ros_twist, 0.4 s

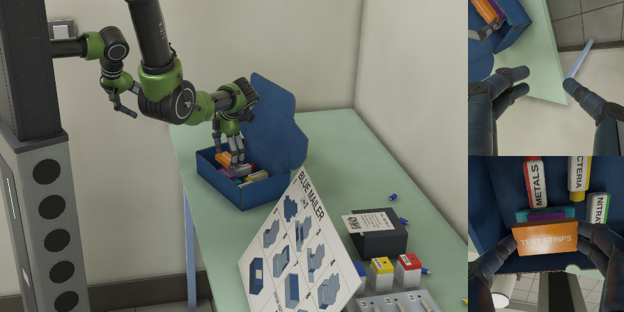R 442 34 83, 0 1 -100, 1 -100 -1, 67, tips 0 -42 145, 12 42 146, -12 42 146. L 270 230 198, 53 -12 -84, -61 63 -48, 40, tips 0 29 145, 12 -28 146, -12 -27 146. Base. Camera -459 -1439 1043, 47 74 -48, 85 -53 0

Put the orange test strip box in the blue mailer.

right_twist: {linear: {x: 0.001, y: 0.001, z: -0.042}, angular: {x: 0.00, y: 0.00, z: 0.00}}
right_gripper: {position: 0.054}
right_thumb: {thumb_x: 0.000, thumb_y: -0.057, thumb_z: 0.017}
right_index: {index_x: 0.000, index_y: 0.049, index_z: 0.012}
right_middle: {middle_x: 0.000, middle_y: 0.052, middle_z: 0.012}
left_twist: {linear: {x: 0.000, y: 0.000, z: 0.000}, angular: {x: 0.00, y: 0.00, z: 0.00}}
left_gripper: {position: 0.040}
left_thumb: {thumb_x: 0.000, thumb_y: 0.000, thumb_z: 0.000}
left_index: {index_x: 0.000, index_y: 0.000, index_z: 0.000}
left_middle: {middle_x: 0.000, middle_y: 0.000, middle_z: 0.000}
cmd_vel: {linear: {x: 0.000, y: 0.000}, angular: {z: 0.000}}
